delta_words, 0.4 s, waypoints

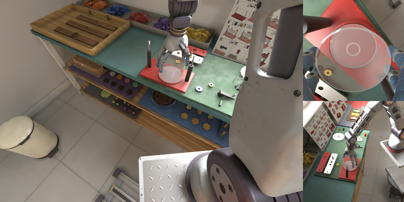R 98 437 497, 0 100 0, -94 0 -35, 112, tips 19 -65 147, 18 64 147, -18 64 147, -18 -65 147. Head -5 56. Camera 534, 0 83 55, 100 0 0

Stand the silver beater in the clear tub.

R up 26 open 14t499491499i500510499m500510499r500491500
